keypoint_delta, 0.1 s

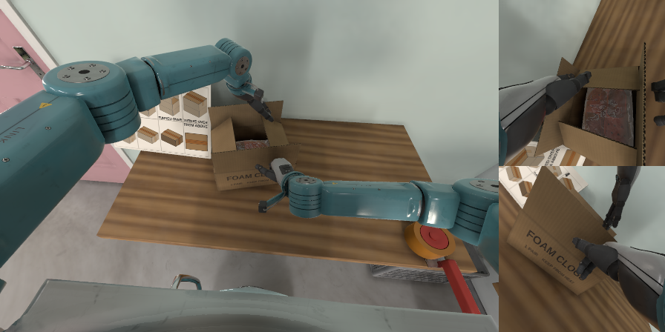R 82 541 335, -2 98 21, -11 -21 97, 0, tips 68 88 87, 22 59 116, 5 62 123. L -5 447 482, -18 95 -26, -54 -31 -78, 48, tips 69 -88 87, 34 -143 97, 6 -157 98. Base. Head 4 54. Camera 1463, 0 81 59, 100 0 0

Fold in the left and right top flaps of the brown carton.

R500500500t499501500i500500500m500500500 L495510467499502501505502509t500500500i500498496m500500500 B500500500 E499500
